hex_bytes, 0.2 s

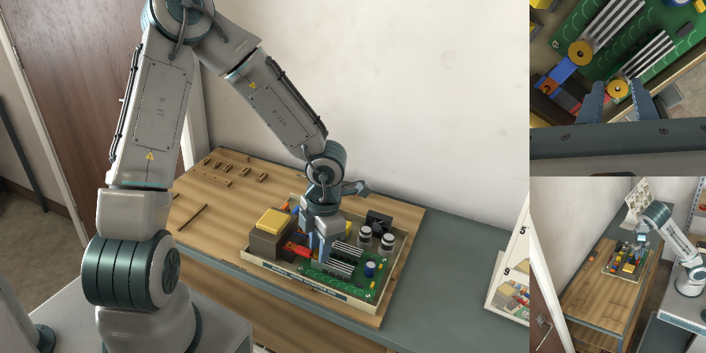R 102 627 612, 0 100 0, 37 0 -93, 32. Base. Camera 702, -1 57 82, 100 2 0

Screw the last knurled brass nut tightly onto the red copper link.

800800800800800800A6B800800800
